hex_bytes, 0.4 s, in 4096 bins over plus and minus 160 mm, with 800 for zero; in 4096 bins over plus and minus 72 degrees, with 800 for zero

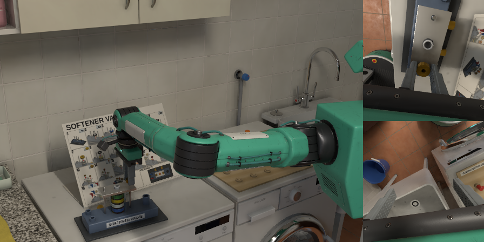R 819 653 1759, 0 100 0, -97 0 -26, 110. L -154 717 1307, 0 100 1, -47 -1 88, 25. Base. Camera 869, 1 37 93, 100 -2 0

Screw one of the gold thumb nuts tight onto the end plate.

7FD8058008008008000008008047EF800800800E4E800800800
